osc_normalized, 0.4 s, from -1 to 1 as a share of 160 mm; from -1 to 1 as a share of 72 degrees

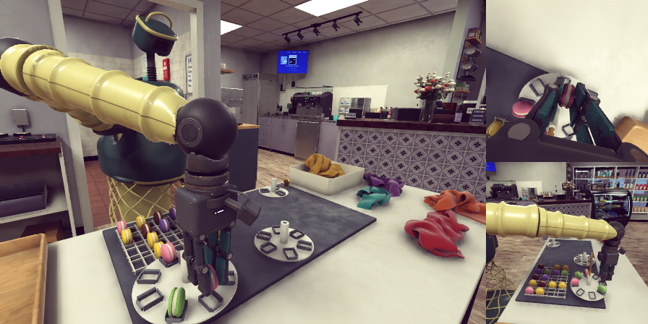R 931 -366 913, 0 0 -100, -4 -100 0, 21. Camera 1191 -567 1180, -66 71 -24, 73 69 2

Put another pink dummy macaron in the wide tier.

[-0.002, 0.050, -0.102, 0.002, 0.004, 0.009, 1.00]
